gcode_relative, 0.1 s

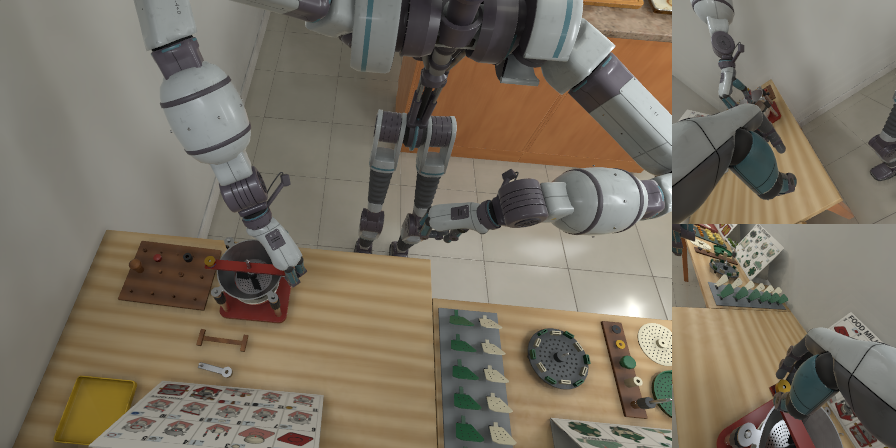R 524 -344 188, -1 0 -100, 78 63 -1, 22, tips 21 36 153, 33 78 154, 9 79 155. L 414 24 225, -2 -2 -100, 2 100 -2, 23, tips 21 -28 153, 22 -88 154, 9 -54 93. Base. Camera 916 -216 1113, -50 -2 -87, -9 100 3

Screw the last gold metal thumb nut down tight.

T1 G91 G1 X0.1 Y-0.4 Z0.1 A-0.1 B0.1 C3.1 S24.9
T2 G91 G1 X0.0 Y0.0 Z0.0 A0.0 B0.0 C0.0 S23.3
